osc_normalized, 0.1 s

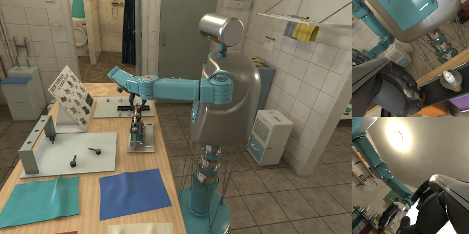R 332 -189 204, 40 84 -37, 16 33 93, 22, tips 17 21 106, 17 73 108, 6 44 74. L 462 -4 152, -1 0 -100, 86 50 -1, 26, tips 15 -26 124, 24 -65 125, 6 -67 125. Base. Camera 143 1079 740, 7 -87 -49, -99 -13 8

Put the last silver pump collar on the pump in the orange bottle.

[0.000, 0.000, 0.000, 0.000, 0.000, 0.000, 0.54, 0.000, 0.000, 0.000, 0.000, 0.000, 0.000, 0.000, 0.000, 0.000, 0.000, 0.000, 0.000, 0.000, 0.000, 0.000, 0.38, -0.003, 0.010, 0.002, 0.001, -0.008, -0.002, 0.000, -0.007, 0.001, 0.000, 0.000, 0.000]
